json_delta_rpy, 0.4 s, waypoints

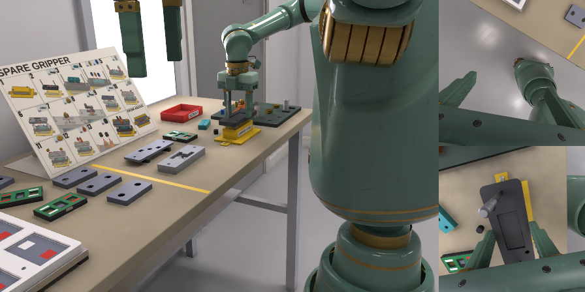R 382 -313 63, 0 1 -100, -97 26 0, 56. L 338 334 323, 0 0 -100, 0 -100 0, 110. Base. Camera 118 826 400, 26 -90 -35, -96 -26 -4

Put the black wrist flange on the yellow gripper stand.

{"right": {"position": {"x": 0.2, "y": 2.0, "z": -5.0}, "rotation": {"roll": -0.5, "pitch": 0.0, "yaw": -0.1}, "grip": 0.43}, "left": {"position": {"x": 0.0, "y": 0.4, "z": 0.0}}, "base": {"forward": 0.1, "left": 0.1, "turn_left": 0.0}}
